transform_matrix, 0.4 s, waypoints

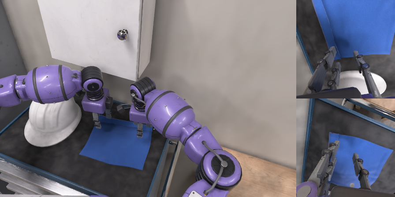R 676 -42 1033, 15 2 -99, -97 -16 -15, 46. L 654 138 1033, 14 3 -99, -98 -16 -15, 46. Camera 112 -208 1740, 72 19 -67, 33 -94 8
right matrix: 0.166 -0.975 0.149 0.676 -0.986 -0.164 0.020 -0.042 0.005 -0.150 -0.989 1.033; gripper: 0.046
left matrix: 0.164 -0.976 0.144 0.654 -0.986 -0.162 0.026 0.138 -0.002 -0.147 -0.989 1.033; gripper: 0.046

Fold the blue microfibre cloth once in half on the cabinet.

right matrix: 0.167 -0.984 0.061 0.656 -0.986 -0.167 0.002 -0.045 0.008 -0.061 -0.998 1.020
left matrix: 0.163 -0.985 0.055 0.632 -0.987 -0.163 0.009 0.135 0.000 -0.056 -0.998 1.020
